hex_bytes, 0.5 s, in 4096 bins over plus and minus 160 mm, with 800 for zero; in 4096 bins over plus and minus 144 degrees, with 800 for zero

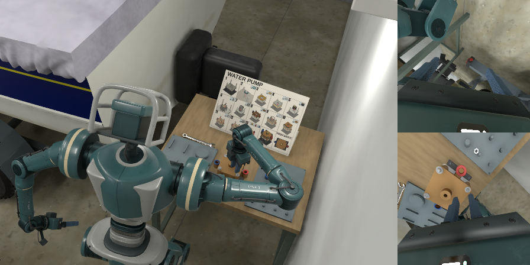R 232 1329 1072, -1 100 0, 46 0 -89, 23. L -522 1726 1025, 61 64 46, -79 46 41, 110. Base. Camera 2283, 4 72 69, 100 -6 0

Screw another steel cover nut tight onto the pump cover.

A81B469177FA7FE4FCCAD800800800800800800000800800800
